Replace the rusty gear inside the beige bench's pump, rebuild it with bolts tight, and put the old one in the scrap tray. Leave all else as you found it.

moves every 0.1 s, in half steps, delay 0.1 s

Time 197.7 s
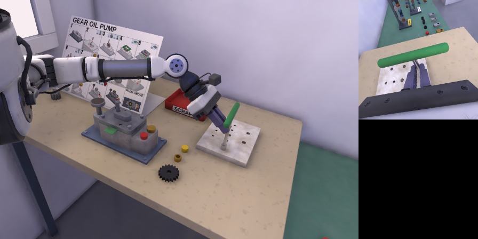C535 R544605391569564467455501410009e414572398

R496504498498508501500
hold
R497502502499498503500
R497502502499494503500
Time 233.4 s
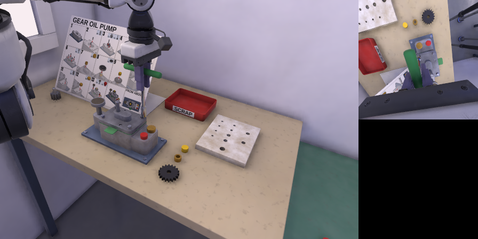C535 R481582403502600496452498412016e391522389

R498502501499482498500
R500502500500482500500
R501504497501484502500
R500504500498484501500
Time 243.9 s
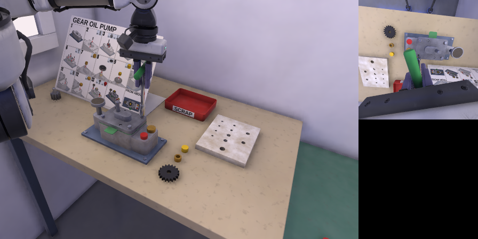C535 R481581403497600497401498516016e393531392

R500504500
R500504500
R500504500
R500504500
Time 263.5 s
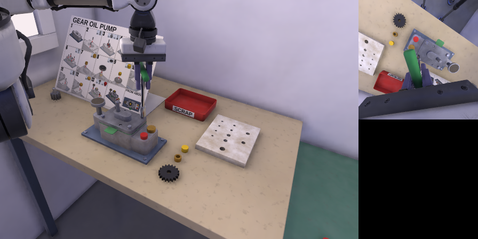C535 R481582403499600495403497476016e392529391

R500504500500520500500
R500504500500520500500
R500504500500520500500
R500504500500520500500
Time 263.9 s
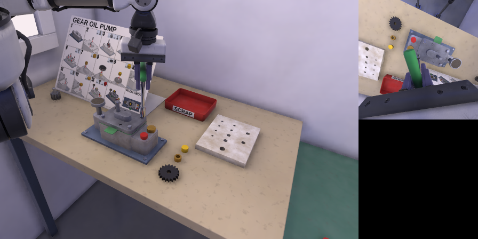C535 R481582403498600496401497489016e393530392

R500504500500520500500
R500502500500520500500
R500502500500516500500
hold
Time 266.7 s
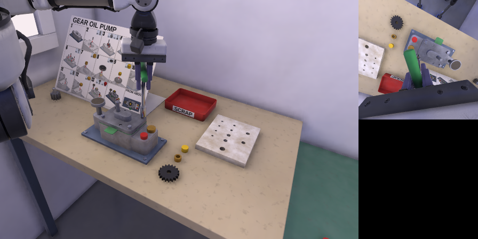C535 R481582403498600496402497481016e393529392

R500504500500480500500
R499504498500480500500
R500504500498484501500
R500502500
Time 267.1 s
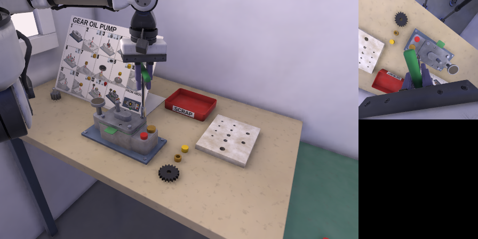C535 R481582403499600496405498468016e393528391

hold
R500500500
hold
R499500498
hold
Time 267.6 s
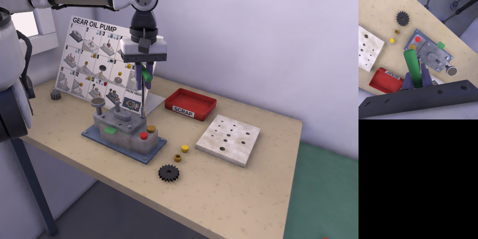C535 R481582403499600495407497464016e393528392

R498500497
R499498498
hold
R500498500
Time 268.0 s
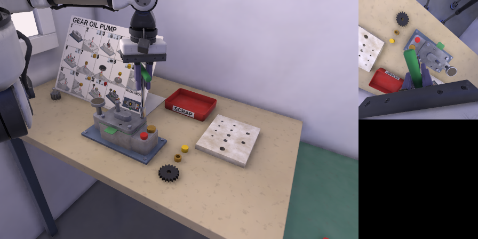C535 R481582403498600495407497464016e393528391

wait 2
R500502500
R500504500
R500504500
R500504500500504500500
R500504500500510500500
R500504500500516500500
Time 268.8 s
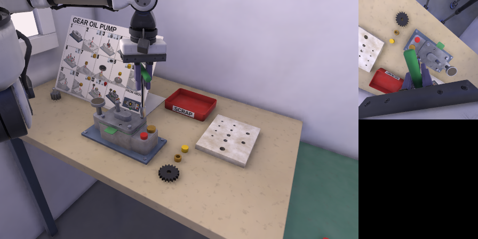C535 R481582403498600496406497466016e393528391

R498504501499520498500
R498504501499522498500
R500504500500520500500
R500504500500520500500
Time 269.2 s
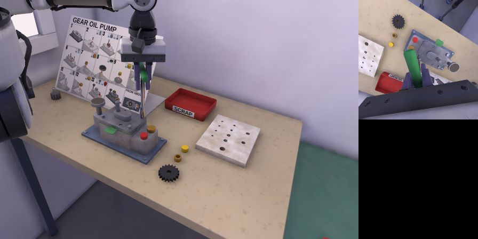C535 R481582403498600495402498479016e392529391

R500504500500520500500
R500504500500520500500
R500504500500520500500
R500504500500520500500
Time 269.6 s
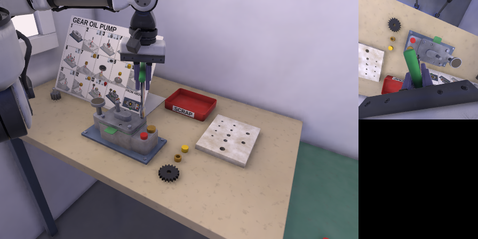C535 R481582403497600496400497492016e393530392

R500504500500520500500
R500504500500518500500
R500502500
hold
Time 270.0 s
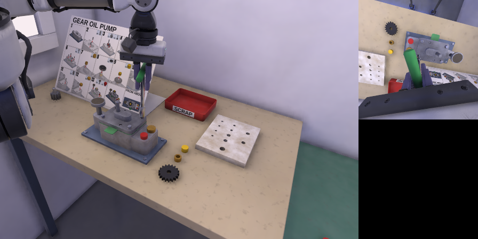C535 R481582403497600497400497504016e393530392

R502500499
hold
R500498500
hold
R498498501
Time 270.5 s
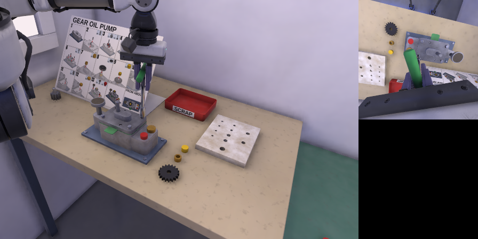C535 R481582403497600497400497505016e393531392

R498500501
hold
hold
hold
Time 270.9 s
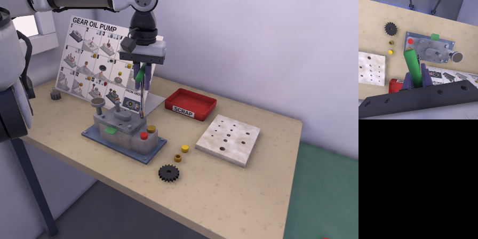C535 R481582403497600497400497505016e393531392

hold
R500502500
R500504500
hold
R500506500500496500500
R500504500500488500500
R500504500500482500500
R500504500498480501500
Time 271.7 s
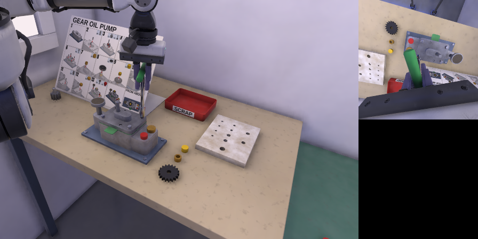C535 R481582403497600497400497500016e393530392

R500504500498480501500
R499504498500480500500
R500504500500480500500
R500504500500480500500
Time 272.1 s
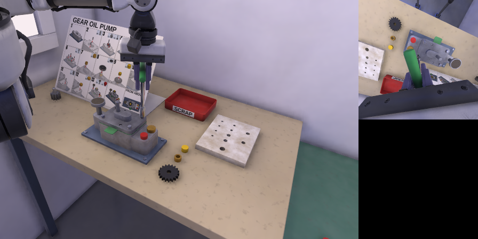C535 R481582403498600496401498486016e393530392

R501504502498480501500
R499504498500480500500
R499504498500480500500
R499504498500480500500
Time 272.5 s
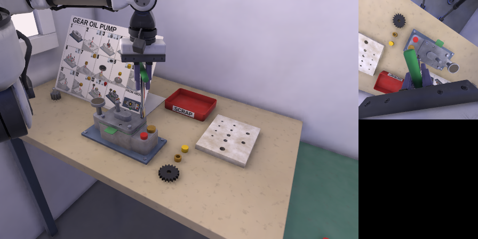C535 R481582403499600496404498473016e392529391

R500504500498484501500
R500502500
hold
R500500500
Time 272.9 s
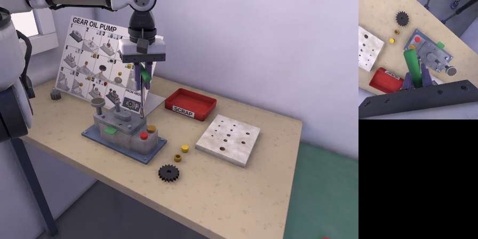C535 R481582403499600496407498464016e392528391

R498500501
hold
R497500502
R497498502
hold
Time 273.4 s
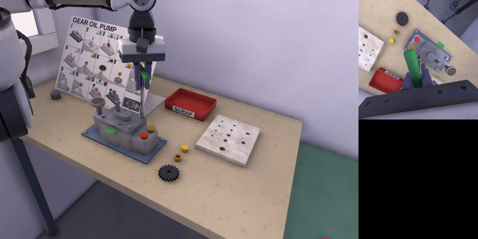C535 R480582403499600495407497464016e392528391

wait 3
R499500498
R499502498
R500504500
hold
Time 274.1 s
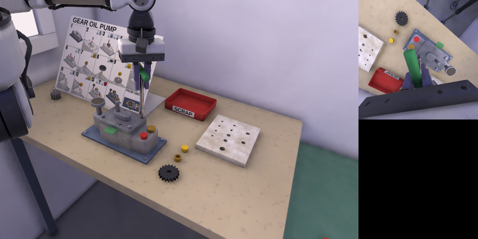C535 R480582403499600496407497464016e391528391

R500506500500504500500
R500504500500510500500
R500504500500516500500
R500504500500520500500
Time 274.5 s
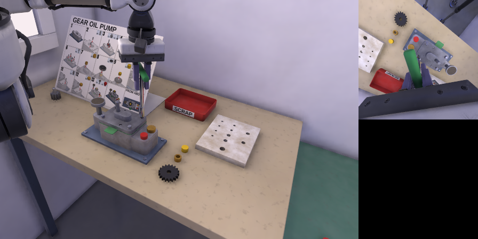C535 R480582403499600496405497468016e392528391

R500504500500520500500
R500504500500520500500
R500504500500520500500
R500504500500520500500
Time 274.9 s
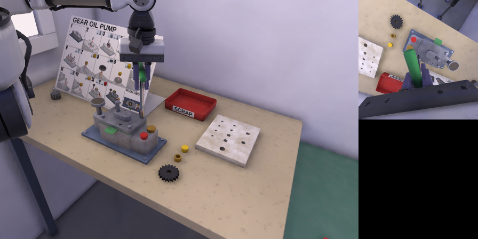C535 R480582403498600496402497482016e392529391

R501504502498520501500
R501504502498522501500
R502504499500522500500
R500504500499520498500
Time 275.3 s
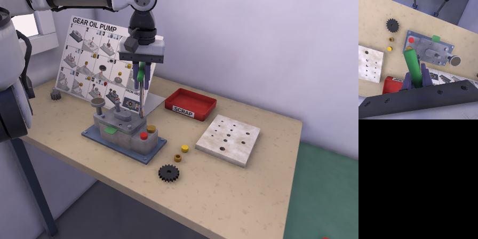C535 R480582403497600496400497496016e392530392

R500502500499516498500
hold
hold
R500500500
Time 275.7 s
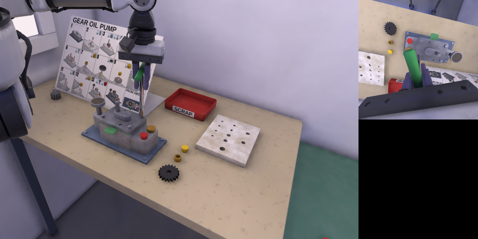C535 R480582403497600496400498505016e392531392

hold
R500498500
hold
R503498501
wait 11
R499498498502500499500
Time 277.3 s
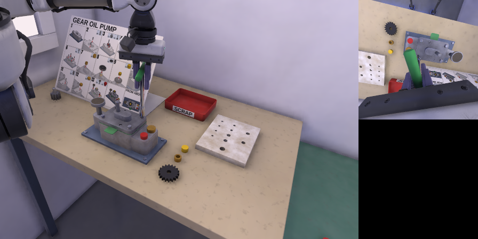C535 R480582403498600496400498505016e392531392

hold
R501498497502500499500
R501500497502500499500
hold
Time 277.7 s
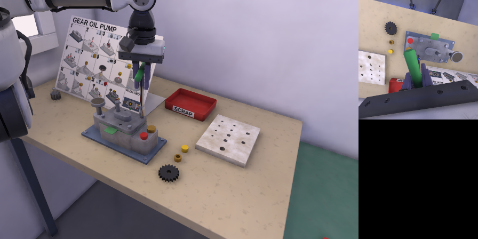C535 R480581403498600497400498505016e392531391

R497500499501500497500
hold
hold
hold
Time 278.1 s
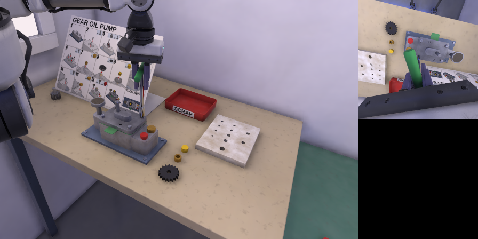C535 R480582403499600498400500505016e391531391

hold
R499498503
R499500503500496500500
R500500500500492500500
R501502497501488502500
R499502498500486500500
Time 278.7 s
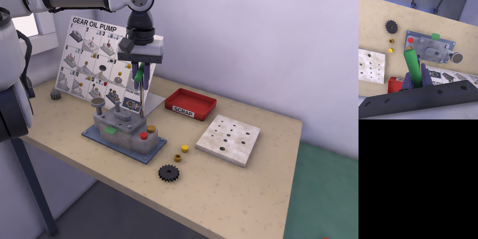C535 R480582403499600498400500501016e391531391

R500502500500484500500
R498502501500482500500
R498502501500480500500
R498500501500480500500
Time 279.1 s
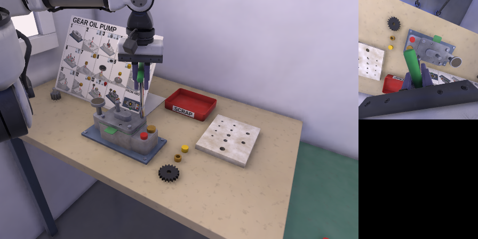C535 R480582403500600498400500491016e391530391

R500500500500480500500
R502500499501480502500
R500500500500480500500
R500500500500482500500
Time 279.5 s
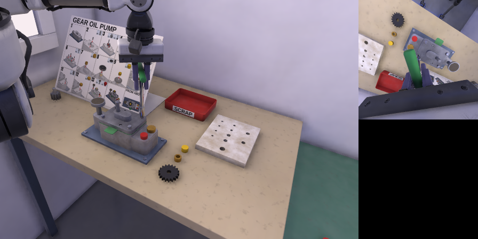C535 R480582403500600498403499475016e391529390

R501500502498480501500
R501500502498480501500
R500500500500480500500
R499500498502482499500
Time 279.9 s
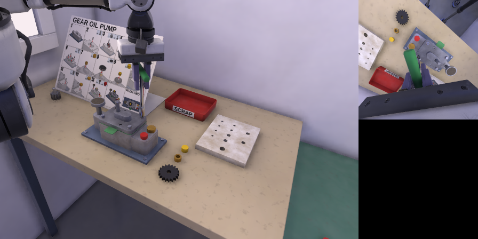C535 R480582403500600497408499462016e391528390

R500500500500482500500
R500500500500480500500
R501500502500480500500
R501500502500480500500
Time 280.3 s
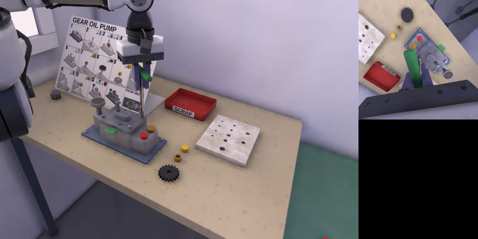C535 R480582403501600498414499450016e390527390

R501500502500480500500
R500500500500480500500
R500502500500480500500
R499502498500482500500
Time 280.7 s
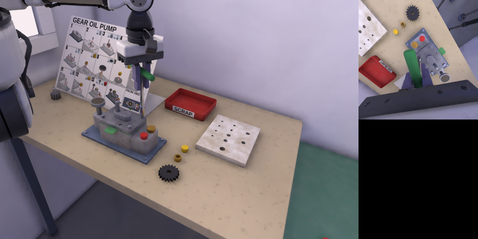C535 R480582403501600498422499438016e390526389

R499502498500482500500
R499502498500480500500
R501502502498480501500
R501502502498480501500
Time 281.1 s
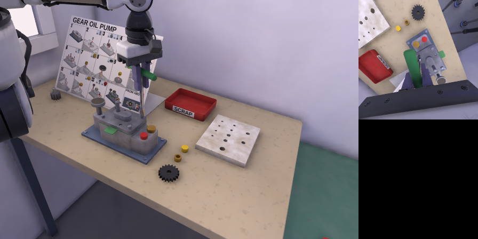C535 R480582403501600499431500428016e390525389

R500502500500480500500
R500502500500480500500
R500502500500480500500
R500502500500480500500
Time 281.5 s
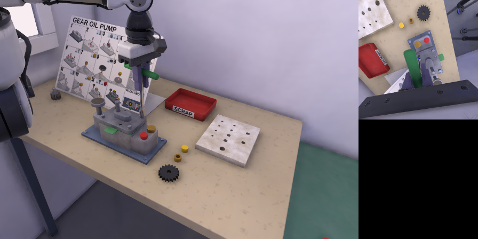C535 R480582403501600498442499419016e390524389

R499500498500482500500
R501500497500482500500
R502500499500480500500
R502500499500480500500
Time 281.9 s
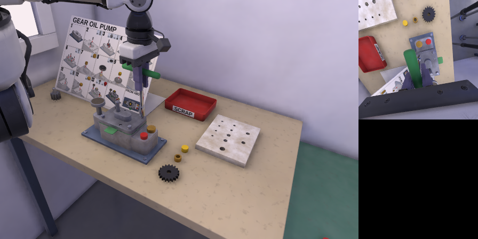C535 R480582403501600499453500412016e390523388

R500502500499480498500
R500502500499480498500
R502502499500480500500
R500502500500482500500
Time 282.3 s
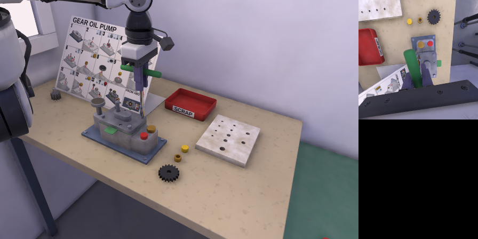C535 R480582403502600499466500406016e390522388

hold
R499502503497496499500
hold
hold
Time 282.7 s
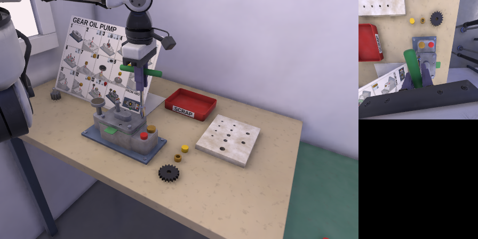C535 R480582403502600498473499404016e390521388

R499502498502492499500
R499502498502486499500
R499502498500482500500
R500502500498482501500
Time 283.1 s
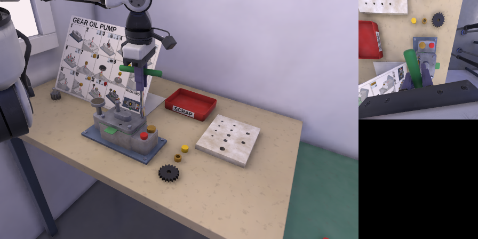C535 R480582403502600499479500402016e390520387

R500504500498482501500
R499504498500482500500
R499504498500480500500
R498502497500480500500
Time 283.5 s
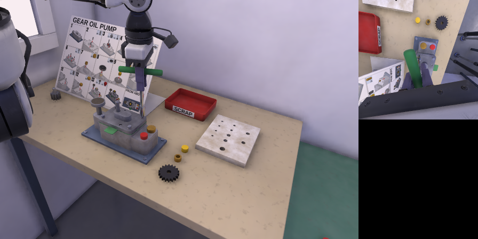C535 R480582403502600500491500400016e390519387

R499502498498482501500
R499502498498484501500
R500502500498484501500
R499502498500488500500
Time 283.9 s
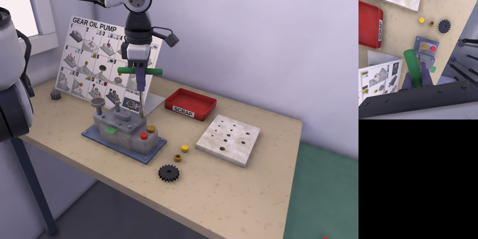C535 R480582403502600500504499400016e390518387

R499502498500496500500
R499500498500506500500
R500500500498512501500
R499500498500512500500
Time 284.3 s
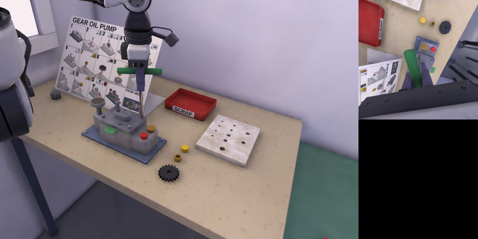C535 R480582403502600500505500400016e390517386

R500500500500504500500
R500502500500494500500
hold
hold
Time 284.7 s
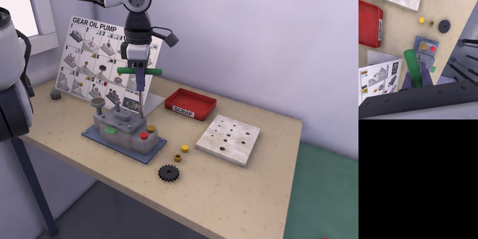C535 R480582403502600499504499400016e390518386

hold
R502500499
hold
hold
R502500499
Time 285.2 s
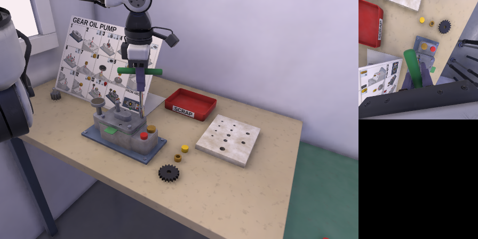C535 R480582403502600500505499400016e390517386

hold
R503500501
R504502502
hold
R502502503
hold
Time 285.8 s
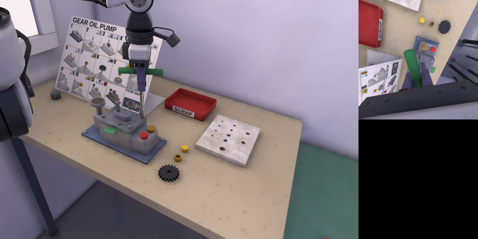C535 R480582403501600499504499400016e391517387

R499502503
hold
R498502504
hold
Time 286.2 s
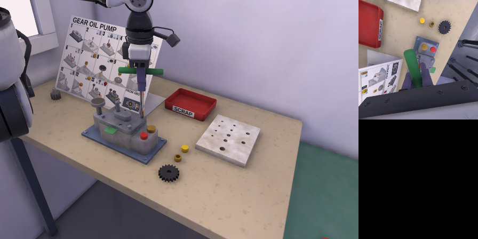C535 R480582403502600499504499400016e391518387

R497504502
R497504499
hold
hold
